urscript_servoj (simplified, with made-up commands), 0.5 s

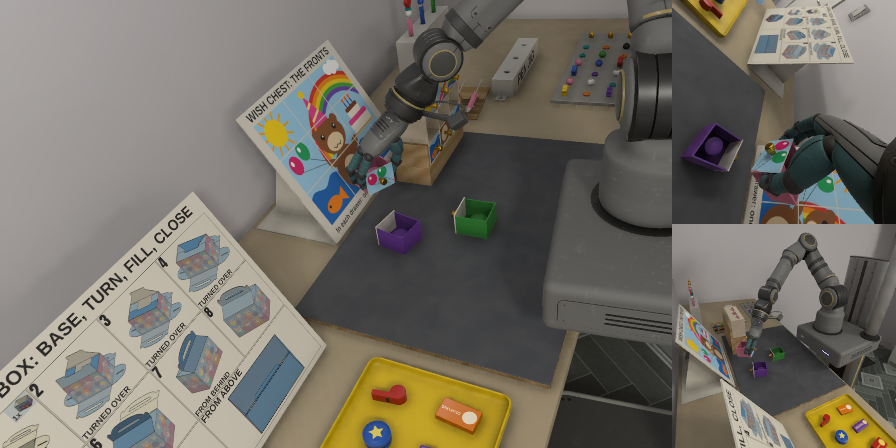R joints 83 42 77 130 -53 13 -30, 461 -22 136, 25 -20 -95, 63 78 0, 48, tips 13 10 104, 18 70 105, 3 70 105. Torso joints 574. Base. Camera 119 723 677, 41 -68 -61, -91 -37 -19
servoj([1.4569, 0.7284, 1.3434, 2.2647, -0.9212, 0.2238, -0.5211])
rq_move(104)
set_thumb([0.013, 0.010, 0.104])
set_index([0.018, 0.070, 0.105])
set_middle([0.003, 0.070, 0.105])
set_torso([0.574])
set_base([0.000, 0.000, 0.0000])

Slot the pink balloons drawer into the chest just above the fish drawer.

servoj([1.8169, 1.2692, 1.5333, 2.2356, -0.8999, 0.7430, -1.2112])
rq_move(152)
set_thumb([0.015, 0.020, 0.103])
set_index([0.017, 0.064, 0.105])
set_middle([0.003, 0.068, 0.104])
